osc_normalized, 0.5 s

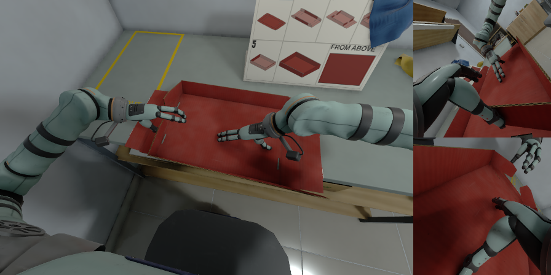R 421 -38 775, 1 -1 -100, 4 100 -1, 81, tips 13 -32 88, 22 122 80, 1 127 88. L 405 189 857, 15 -47 -87, -26 83 -50, 81, tips 13 11 103, 18 -90 104, 3 -89 106. Base. Head 12 48. Camera 195 17 1238, 44 14 -89, 20 -98 -5

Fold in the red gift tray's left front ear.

[0.000, 0.000, 0.000, 0.000, 0.000, 0.000, -0.99, 0.000, 0.000, 0.000, 0.000, 0.000, 0.000, 0.000, 0.000, 0.000, -0.083, -0.236, -0.015, 0.000, 0.000, 0.000, -1.00, 0.000, 0.000, 0.000, 0.000, 0.000, 0.000, 0.000, 0.000, 0.000, 0.000, 0.000, 0.000, 0.000, 0.000]
